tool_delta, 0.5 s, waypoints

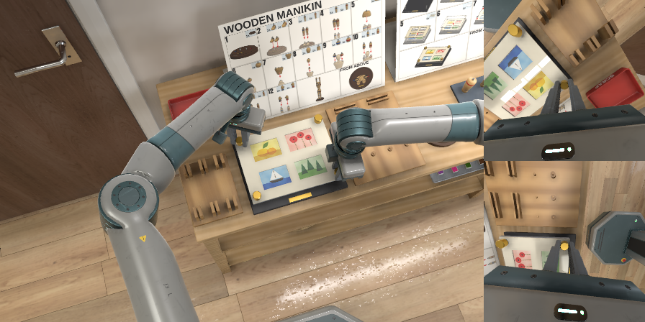R 186 1175 408, 1 100 0, 17 0 -99, 21. L -64 1175 498, 0 100 0, -96 0 27, 21. Base. Camera 1233, -5 94 35, 100 5 0

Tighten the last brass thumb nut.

R500500500500499501514 L500499500500500499513 B500500500
